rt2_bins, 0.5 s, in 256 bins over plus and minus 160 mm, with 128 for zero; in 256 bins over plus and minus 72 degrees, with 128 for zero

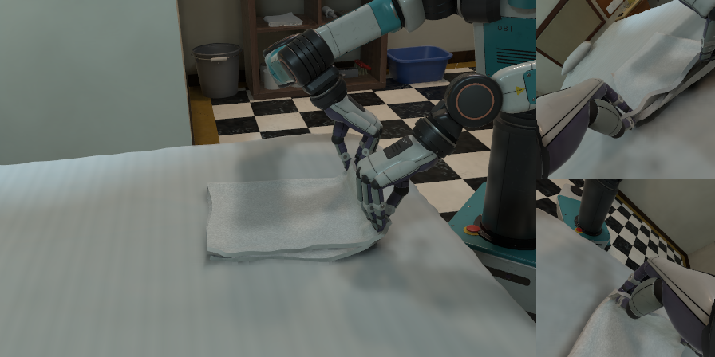R 543 -172 51, 6 -8 -99, -61 78 -10, 0, tips 17 38 122, 22 51 120, 8 50 124, -13 48 120, -28 50 106. L 695 -51 50, 5 -7 -100, -61 79 -9, 0, tips 17 -39 123, 23 -53 121, 2 -48 123, -13 -48 120, -28 -50 106. Camera 1405 294 490, -72 -55 -43, -59 80 -5

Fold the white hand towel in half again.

0 108 153 148 131 130 128 255 129 129 128 128 128 128 128 128 128 128 128 128 128 128 128 108 153 148 130 129 128 255 128 128 128 128 128 128 128 128 128 128 128 128 128 128 128
